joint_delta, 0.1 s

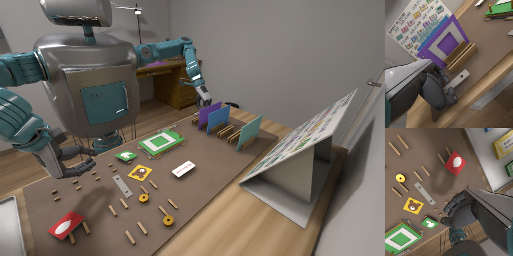R joints 107 49 -90 83 -64 90 -64, 542 -203 903, -24 84 -49, -4 -51 -86, 12, tips 15 33 124, 22 61 125, 4 60 125. L joints 43 99 -45 133 55 -44 50, 443 377 824, 0 0 -100, -100 8 0, 6, tips 18 -31 107, 18 -61 108, 6 -44 64. Torso joints 175. Base. Camera 987 -276 1230, -59 62 -52, 71 70 4

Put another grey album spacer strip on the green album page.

R500500500500500500500499t500500500m500499500 L506507511503523494489494t500495497i501507497m500499499 B500500500
